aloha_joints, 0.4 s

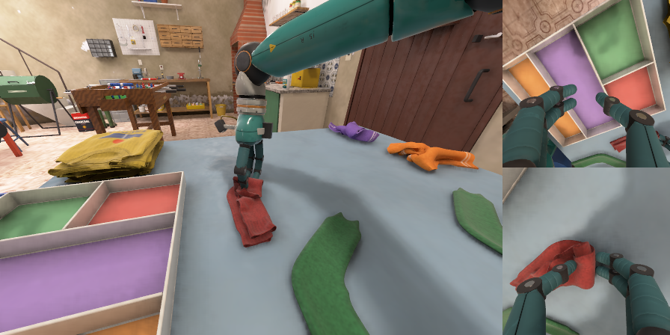R joints 89 34 -88 61 -77 74 -105, 540 -103 19, -12 8 -99, 83 -54 -15, 28, tips 0 -23 145, 12 22 146, -12 22 146. L joints 120 71 -119 113 -72 61 24, 420 241 143, 0 0 -100, 87 -50 0, 27, tips 0 23 146, 12 -22 147, -12 -22 147. Torso joints 481. Base. Head -14 29. Camera 196 -23 243, 85 -22 -48, -25 -97 0
[2.096, 1.231, -2.079, 1.974, -1.252, 1.059, 0.420, 0.22, 0.000, 0.023, 0.146, 0.012, -0.022, 0.147, -0.012, -0.022, 0.147, 1.546, 0.594, -1.539, 1.063, -1.338, 1.299, -1.834, 0.22, 0.000, -0.023, 0.145, 0.012, 0.022, 0.146, -0.012, 0.022, 0.146, 0.481, 0.000, 0.000, 0.000, -0.251, 0.498]

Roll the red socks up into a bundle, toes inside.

[2.097, 1.231, -2.079, 1.974, -1.252, 1.060, 0.420, 0.22, 0.000, 0.023, 0.146, 0.012, -0.022, 0.146, -0.012, -0.022, 0.147, 1.542, 0.591, -1.536, 1.062, -1.329, 1.306, -1.836, 0.09, 0.000, -0.014, 0.143, 0.012, 0.015, 0.145, -0.012, 0.015, 0.145, 0.481, 0.000, 0.000, 0.000, -0.251, 0.499]
